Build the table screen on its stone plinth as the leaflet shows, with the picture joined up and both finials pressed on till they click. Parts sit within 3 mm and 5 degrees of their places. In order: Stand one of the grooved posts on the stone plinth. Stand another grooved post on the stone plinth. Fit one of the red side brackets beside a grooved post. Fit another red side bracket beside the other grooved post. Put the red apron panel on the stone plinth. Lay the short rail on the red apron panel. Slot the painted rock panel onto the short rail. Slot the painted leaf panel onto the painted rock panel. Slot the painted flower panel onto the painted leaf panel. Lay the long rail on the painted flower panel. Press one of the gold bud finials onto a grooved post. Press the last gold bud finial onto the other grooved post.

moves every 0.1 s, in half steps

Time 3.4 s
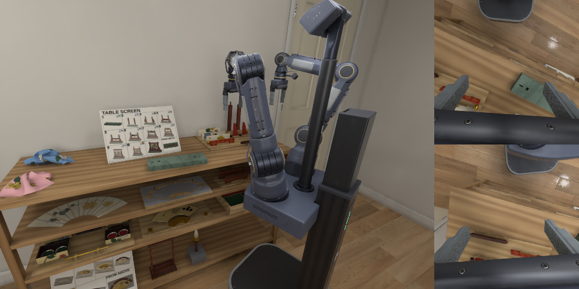C521 R587555557500600500431500427110e653510517 L523556522500600500431500427110e529506445

R502498498 L502498498
R502494498 L502494498
R502482498e500482500 L502482498e500482500
R500466498e500464500 L500466498e500464500
R500450498e500454500 L500450498e500454500
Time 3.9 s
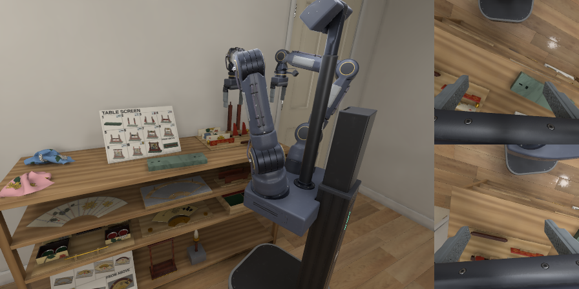C521 R587550557500600500431500427110e653507517 L523551523500600500431500427110e529503445

R502444498e498454502 L500444498e500456500
R502448498e500456500 L502448498e500456500
R502452498e500456500 L501452496e500456500
R499456496e500456500 L502456498e500456500
R499456496e500456500 L502456498e500456500
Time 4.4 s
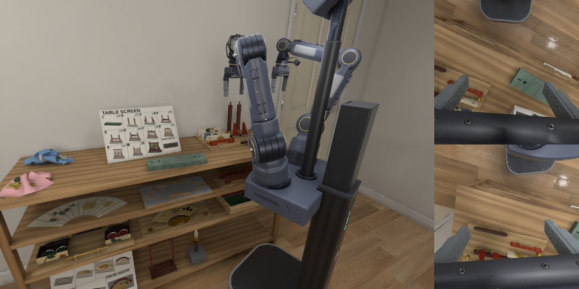C521 R587537557500600500431500427110e653495517 L523539523500600500431500427110e529492445

R502464498e502456498 L502464498e500456498
R502478498e502468498 L500478498e500466498
R502494498
hold
hold
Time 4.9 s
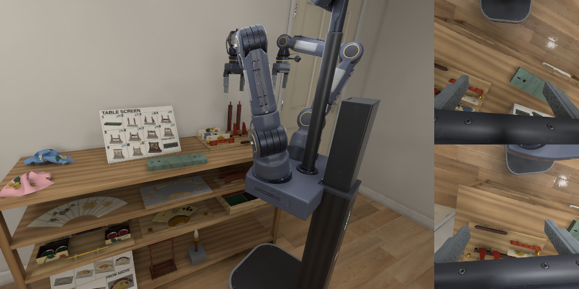C521 R587534557500600500431500427110e653489517 L523535523500600500431500427110e529485445

hold
hold
B501500504
B502500513
B504501525
B507501536
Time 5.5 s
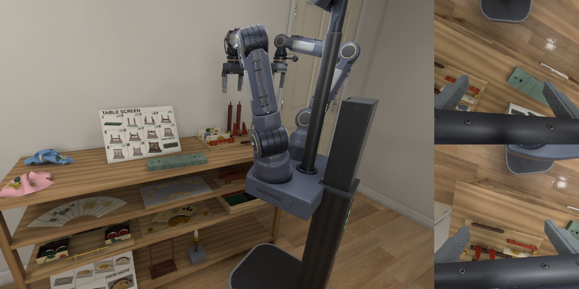C521 R582533557500600500435500424110e650489519 L520535520500600500435500424110e529485443

L499500496 B509502548
B511502558
B512503567
B513503573
B514503579
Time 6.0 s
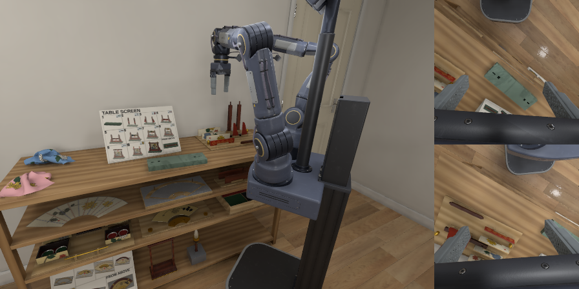C521 R556533555500600500453500412110e633489532 L504535504500600500453500412110e529485432

B515503583
B516503585
B515504583
B514504581
B513503576
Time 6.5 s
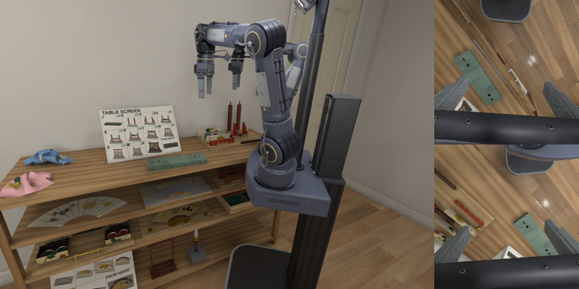C521 R524533542500600500481500402110e604489543 L489535479500600500481500402110e534485417

B513502570
B512502563
B510502552
B508502543
B506501532
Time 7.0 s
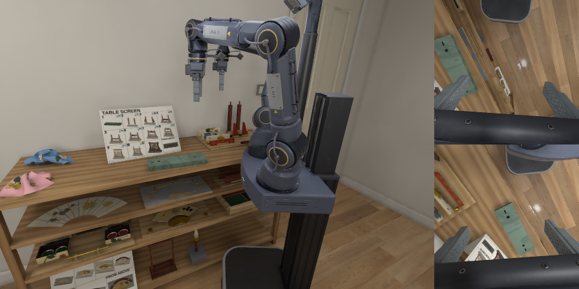C521 R506533530500600500500500400110e582489546 L483535460500600500500500400110e540485408

B503500519
hold
hold
hold
hold
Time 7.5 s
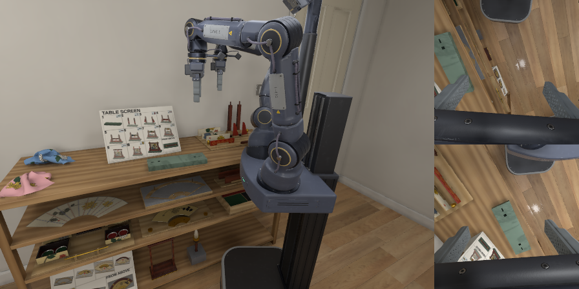C521 R504533528500600500502500400110e579489546 L483535458500600500502500400110e542485407

R506504521500498500500 L508498476500496500500
R513512549500496500500 L516498451500490500500
R522520575500492500500 L522496421500484500500
R524524591502490500460 L525496402500478500500
R525526605502490502460 L528498393500476500500
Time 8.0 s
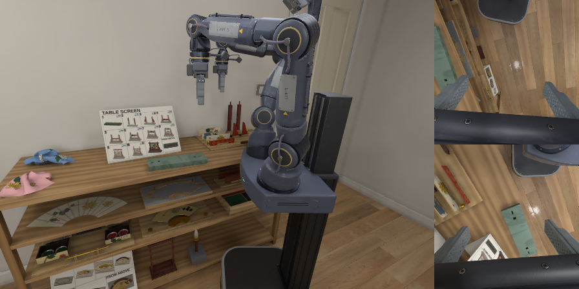C521 R508538545501600500508500400110e584490544 L487535442500600500515500401110e549485399

R524526612502490502460 L529502391500476500500
R524524610502490500500 L534498392500478500500
R524526610502488500460 L537494386500478500500
R523526606502488500466 L537496388498478500500
R523528608502490500500 L537500390498478498500
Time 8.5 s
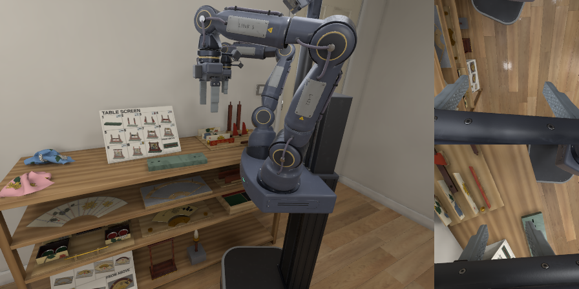C521 R513545573500600500518500402048e586489542 L496535414500600500534500406110e566488387

R522528610502490500500 L536502394500476498500
R516530611502490502500 L534502396500476500500
R516530611502490502500 L532502397500478500500
R516532611502490502500 L532500395498478500500
R519530608504490499500 L532498395498478500500
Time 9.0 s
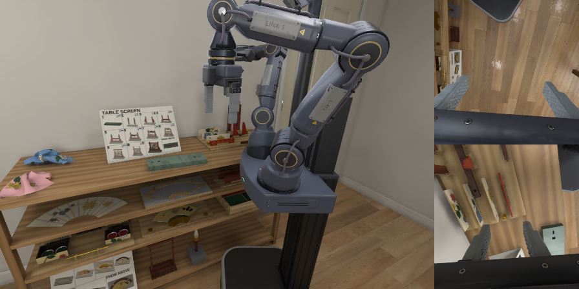C521 R518553601500600500526500404047e574487544 L504535387500600500552500415110e580491383

R521530608504490499500 L536496392498476500500
R523528608502490500500 L536498392500476498500e524508498
R523526608502490502500 L534500392500478498500
R522526610502488502500 L528502395498480500500
R521526608502488502500 L524502408498480500500
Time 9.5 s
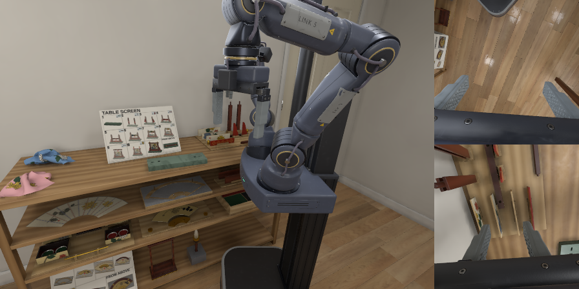C521 R524560628500600501536501407047e549490552 L513535360500600501568500426110e586493383

R523528608502490500500 L517502434498486500500
R523530608502490500500 L510502455498490500500
R520532602502490502500 L506500477
R517532595502492502500
R510520569502494502500
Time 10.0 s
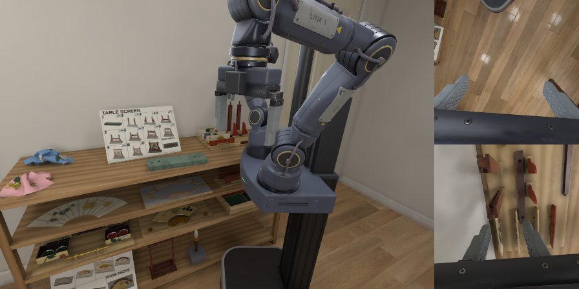C521 R529567653500600502543502410047e535507572 L515535352500600500572500431110e584492384

R506512546
R502502520500498502500
hold
R500498498
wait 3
L502500498
R502496498 L503500495
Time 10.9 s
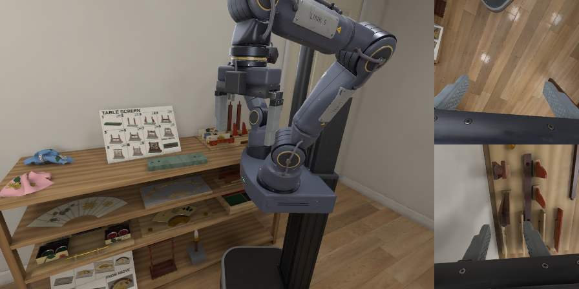C521 R529568658499600502544502410047e535513579 L515535353500600500572500431110e584492384

hold
hold
hold
R500522500
R500548502
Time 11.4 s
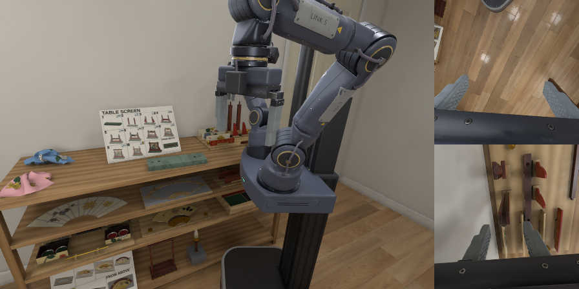C521 R529569658499600502544503410047e535513579 L515535352500600500572500431110e584492384

R502568502
R504566501
R504558499
R502546500
R502532500
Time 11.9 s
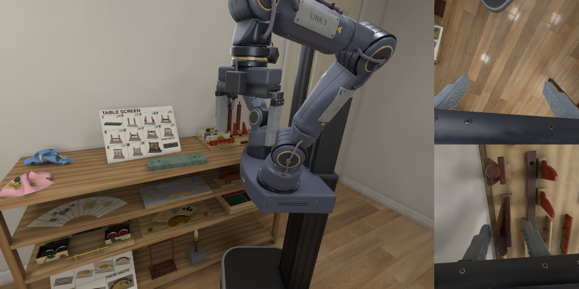C521 R529585658499600502544502410047e533516580 L515535352500600500572500431110e584492384

R502520500
R502508498
hold
hold
R502498500500498500460
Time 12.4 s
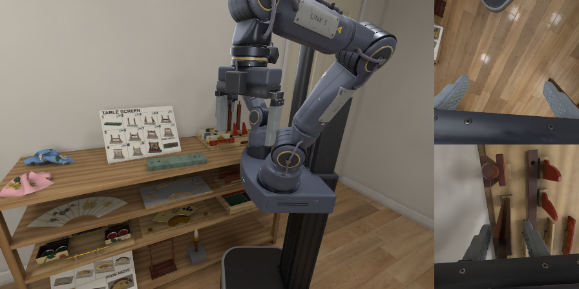C521 R529588658499600502544502410047e533516580 L515535352500600500572500431110e584492384

R502498500500498500460
R502498498500500500460
hold
R502498498502500500460
R502498500500500500473
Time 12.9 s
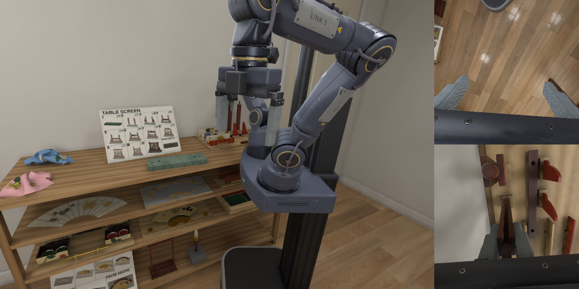C521 R529588658499600503545503411019e533516580 L515535352500600500572500431110e584492384

R502498500500500500500
hold
hold
hold
R500482498
R500466498
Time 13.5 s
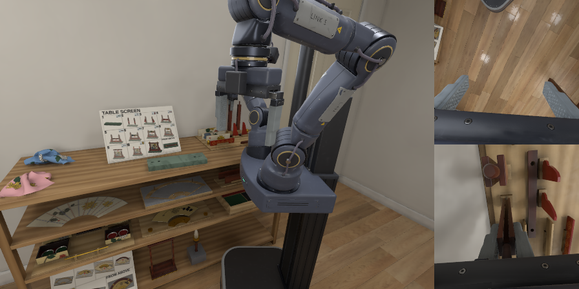C521 R529586658499600502545502411019e533516580 L515535352500600500572500431110e584492384

R501456496
R499456492
R484454478
R467456461
R446462438500502500500e482454446
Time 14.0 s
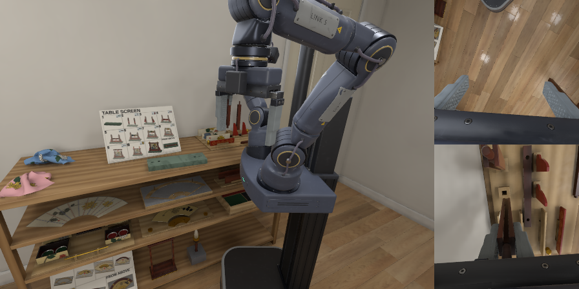C521 R525575653499600503545503410019e534510575 L515535352500600500572500431110e585492384

R433470422
R421476412
R421480408
R422486406498502500500
R427490407
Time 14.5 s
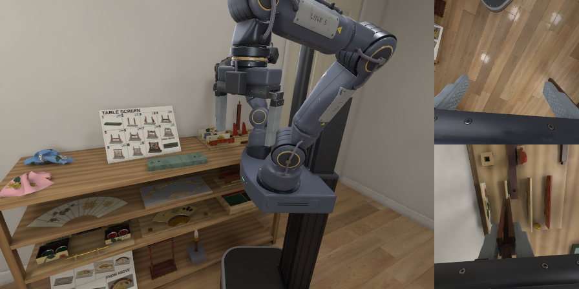C521 R505571631499600503543503410019e533498559 L515535352500600500572500431110e585492384

R426494405
R430496405500502498500
R429492409
R428488413498502500500
R430490417
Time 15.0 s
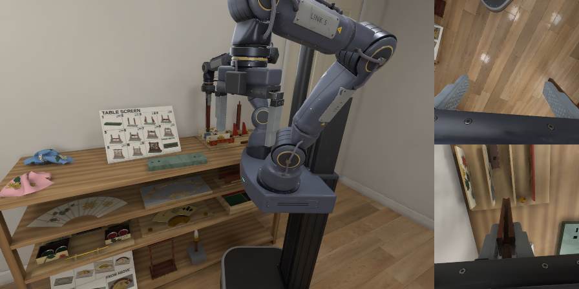C521 R486569608500600502542502409019e536492549 L515535352500600500572500431110e585492384

R432494415
R430498413500502500500
R428500413e473500472
R425502408498502500500
R429502407
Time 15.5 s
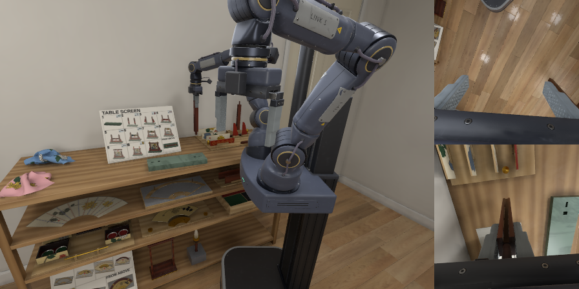C521 R468569585500600502540502408019e532491542 L515536352500600500572500431110e585492384

R430502405
R432502404500502500500
R434502402
R435504400498502500500
R440506405
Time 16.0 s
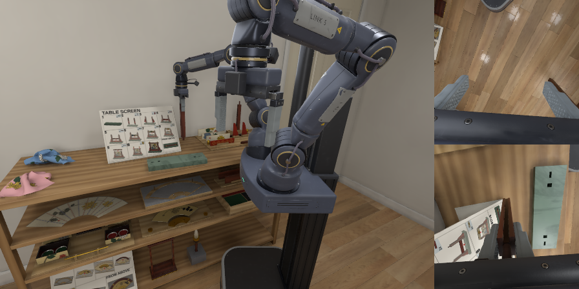C521 R451570560501600501539501408019e523493534 L514536352500600500572500431110e584492384

R440508405
R443508407498502500500e457516455
R445508408
R444506402500502502500
R443506394500502502500
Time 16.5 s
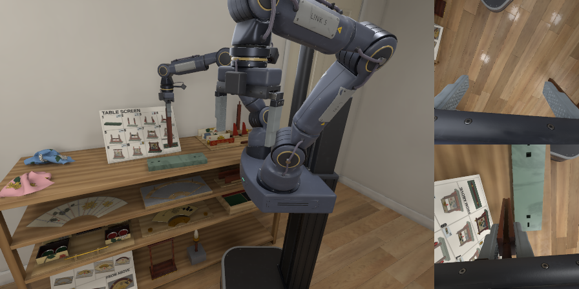C521 R436573535500600501537501407019e512497523 L515536352500600500572500431110e585491384

R447512394
R452522401498502500500
R466532425498502500500
R480536445
R493530473
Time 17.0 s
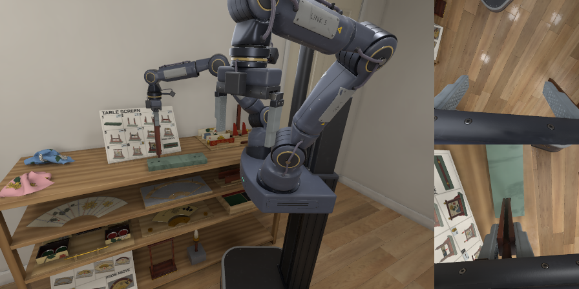C521 R426580515500600501536500407019e503504513 L514536352500600500572500431110e585492384

R500520490
R502512502
R502506502
R502502502
hold
hold
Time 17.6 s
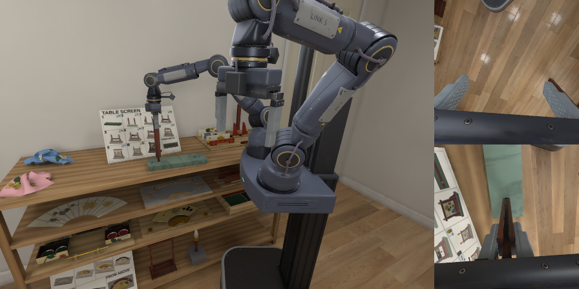C521 R426583514500600500536500407019e502505512 L515536352500600500572500431110e585492384

hold
hold
R505498503
hold
R505498503
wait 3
R502502502
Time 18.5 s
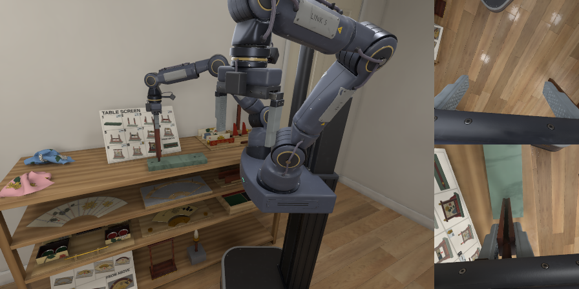C521 R426583514500600500536500407019e503505512 L515536352500600500572500431110e585492384

R502506500
R502506500
R500506500
R502506502
R502506502
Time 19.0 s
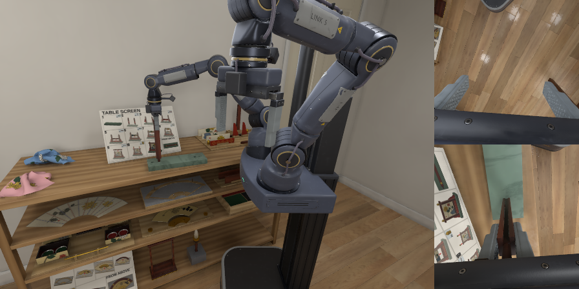C521 R426585514500600501536500407019e502505512 L515536352500600500572500431110e585492384

R502506502
R502508502
R504510501
R504510501
R503510504
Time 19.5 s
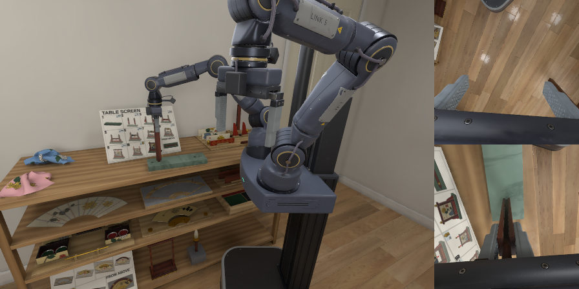C521 R427587514500600501536501407019e502506512 L515536352500600500572500431110e585492384

R503510504
R503510504
R502508502500500500515
R502504502
hold
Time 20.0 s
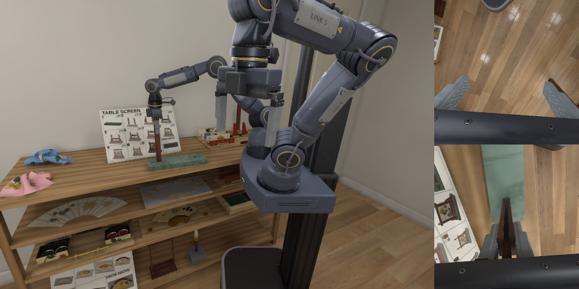C521 R426589514500600500536500407024e501506512 L515536352500600500572500431110e585492384

hold
hold
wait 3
R502480502
R502458500e509492494
R502434500
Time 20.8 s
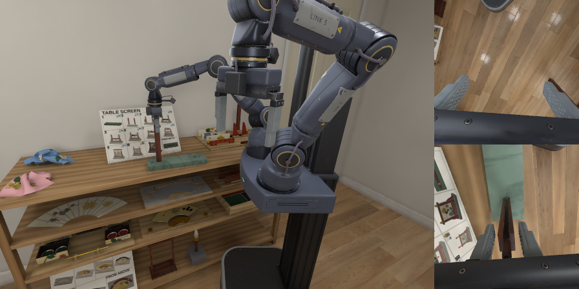C521 R427586514500600500536500407034e502505512 L515536352500600500572500431110e585492384

R502424498
R502430502
R502444502
R505460505
R505470507500500500513
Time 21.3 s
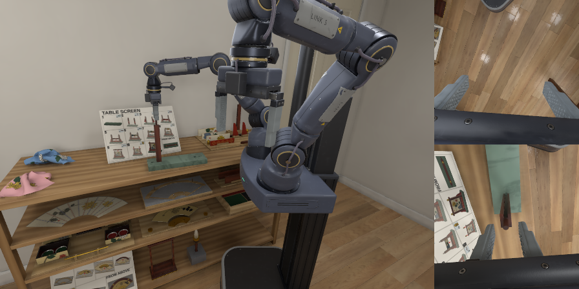C521 R427570514500600500536500407034e505503513 L515536352500600500572500431110e585491384

R509478515
R512482522
R515488526
R517492525
R513496516
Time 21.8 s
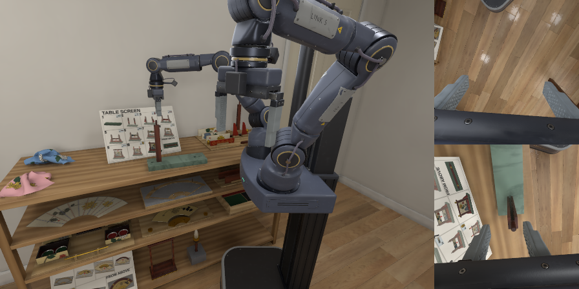C521 R429566519500600500536500407047e507501515 L515536352500600500572500431110e585491384

hold
hold
hold
hold
R502498502 B499500500
B493497500
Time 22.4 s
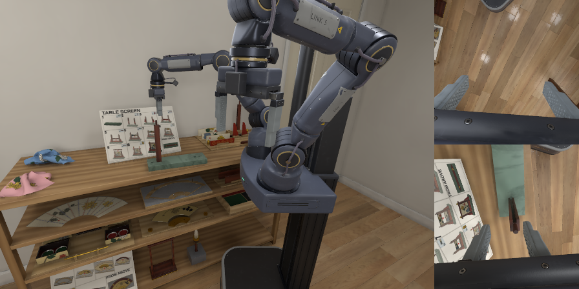C521 R430566520500600500536500407047e508500516 L515536352500600500572500431110e585491384

B482492500
L507496505500500500500 B468485499
B456480499
B448476498
B443474498
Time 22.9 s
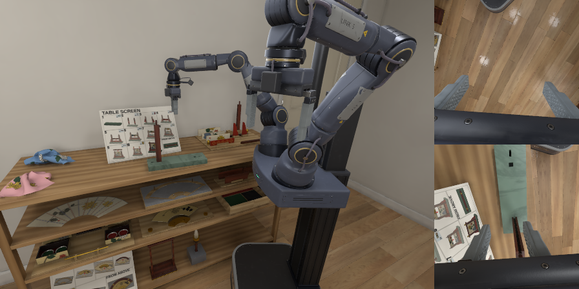C521 R450566530500600500536500407047e526500524 L535535362500600500572500430110e602492392

L498500500 B442474498
B444475499
B451478499
B460482499
B473488499
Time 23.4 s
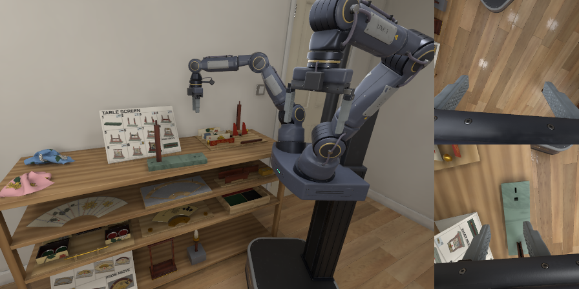C521 R475566542500600500535500406047e551500537 L559535374500600500572500430110e627491405

B486494499
hold
hold
hold
hold
